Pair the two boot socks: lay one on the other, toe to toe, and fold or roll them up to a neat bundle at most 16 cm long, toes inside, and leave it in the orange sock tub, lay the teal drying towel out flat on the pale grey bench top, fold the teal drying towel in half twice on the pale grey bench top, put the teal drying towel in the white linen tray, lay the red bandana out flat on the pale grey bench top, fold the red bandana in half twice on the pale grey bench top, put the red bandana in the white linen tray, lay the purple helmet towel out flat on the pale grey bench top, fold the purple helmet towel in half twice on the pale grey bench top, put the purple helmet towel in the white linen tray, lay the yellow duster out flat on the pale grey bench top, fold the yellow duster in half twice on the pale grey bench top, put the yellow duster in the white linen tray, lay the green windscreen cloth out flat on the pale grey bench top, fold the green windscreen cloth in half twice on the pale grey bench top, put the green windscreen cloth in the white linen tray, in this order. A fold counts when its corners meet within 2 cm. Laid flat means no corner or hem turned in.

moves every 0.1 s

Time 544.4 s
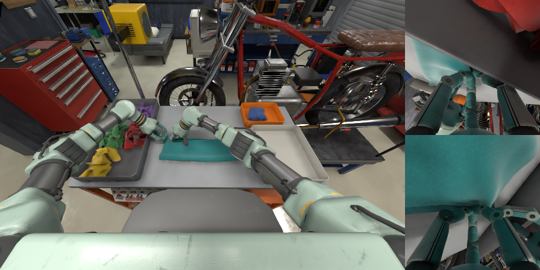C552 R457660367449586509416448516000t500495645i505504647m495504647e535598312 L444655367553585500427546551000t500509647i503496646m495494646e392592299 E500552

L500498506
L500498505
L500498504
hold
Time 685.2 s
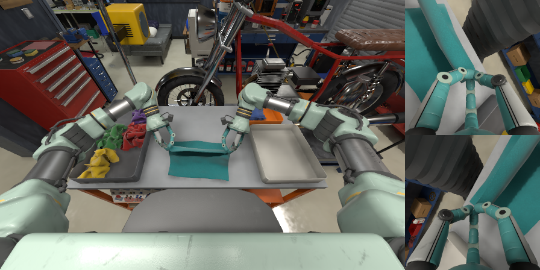C552 R527626326469575441500562579004t500494646i511506645m492508646e595574311 L458627331534573441497438421000t500505646i507501641m494491644e398584307 E500552

hold
hold
L500499499
hold
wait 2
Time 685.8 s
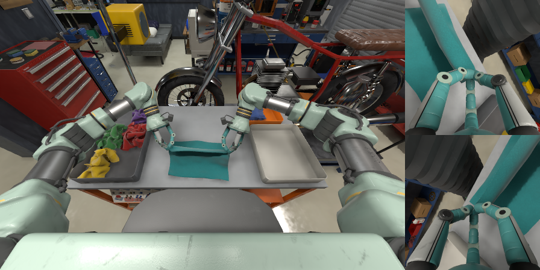C552 R527626326469575441500561579004t500494646i511506645m492508646e595574311 L459627331534574441497438421000t500505646i507501641m494491644e398584308 E500552

hold
R500498498e497504501 L500498499
R500497499e498505501 Le503504503
Re499507502 Le502506504
R501498499e500507503 L500498498e500508504
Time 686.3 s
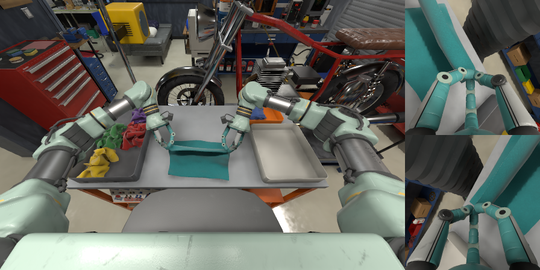C552 R527624327469575441500561579004t500494646i511506645m492508646e595573312 L459625331534574441497438421000t500505646i507501641m494491644e398583308 E500552

Re500507503 Le499507505
Re500507503 Le499507505
Re499507503 Le499505505
R500499499e499506503 L500498499e499500506
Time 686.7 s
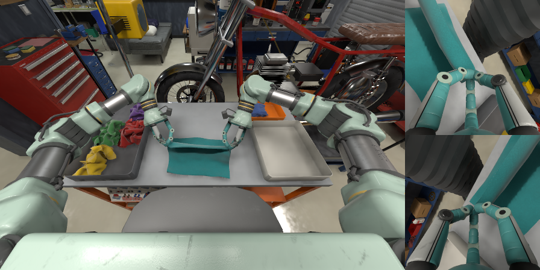C552 R527618326469575441500561579004t500494646i511506645m492508646e596569312 L459619331533574441497438421000t500505646i507501641m494491644e397579309 E500552

Re498504503 L500499499e499496505
hold
hold
hold
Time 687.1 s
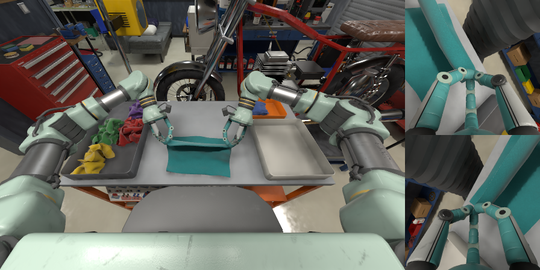C552 R527615327469575441500561579004t500494646i511506645m492508646e596567312 L459616331533574441497438421000t500505646i507501641m494491644e396575309 E500552

R501499498
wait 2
R500501504 L500501504
R500504511 L500503511501500501500
R500508520 L500507520502500502500
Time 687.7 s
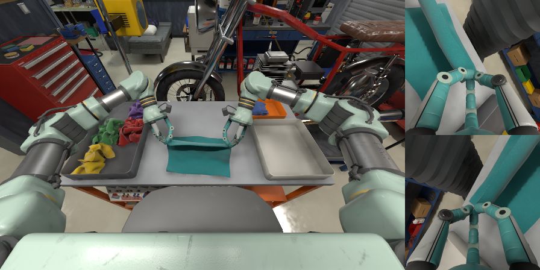C552 R527616328469575441500561579004t500494646i511506645m492508646e595567313 L459617332534574441497438421000t500505646i507501641m494491644e397576310 E500552

R500512525501500499500 L499510527503500503500
R500515528 L499514530503501503500
R500518529502499499500 L499517531504500503500
R500519528502499499500 L499519528504500503500
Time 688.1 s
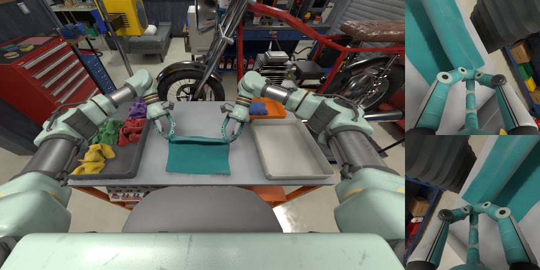C552 R527620337470576442500561579004t500494646i511506645m492508646e588569316 L458621342531576443498441420000t500505646i507501641m494491644e404575314 E500552

R500521526502499499500 L499520527504500503500
R500522524503499498500 L500522525504501503500
R500524523504499498500 L500524523504501503500
R500525523504499498500 L500525521504501503500
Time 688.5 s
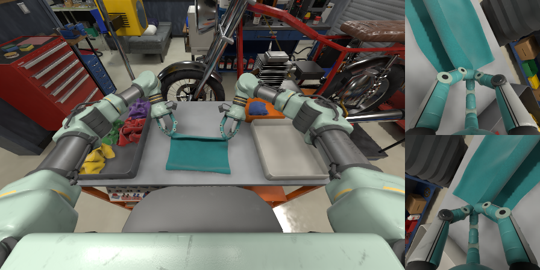C552 R527628346472577443500559581004t500494646i511506645m492508646e579572319 L458629351529579446500444417000t500505646i507501641m494491644e414577317 E500552

R501527522505499498500 L499526519505501503500
R501528520505499498500 L499527519506502503500
R501528517506499498500 L499527517506502502500
R500524513506499498500 L500523513506501502500
